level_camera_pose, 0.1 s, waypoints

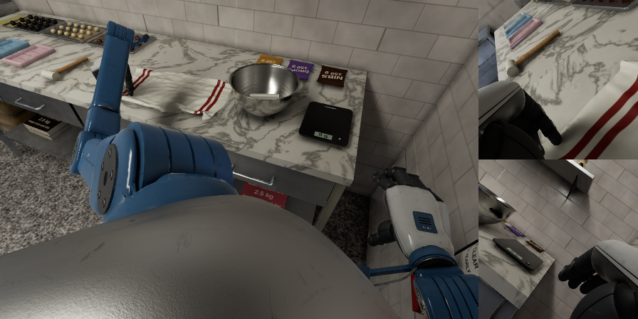R 344 534 322, 13 82 55, 18 -57 80, 136, tips 21 -15 175, 30 149 177, 6 149 178, -18 150 173, -40 147 146. L -496 570 927, 0 100 1, 88 1 -48, 34, tips 22 -29 176, 21 -105 179, 9 -62 106, -14 -57 94, -31 -55 85. Camera 592, 0 74 67, 100 0 0
R586633331513582555518443580136t500500500i500500500m500500500r500500500l500500500 L376643482500600501588501452034t500500500i500500500m500500500r500500500l500500500

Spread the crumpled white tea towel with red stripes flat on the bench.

R586633331513583555519444580136 L370643469500600500589500454034i500501499m500500499l500500499
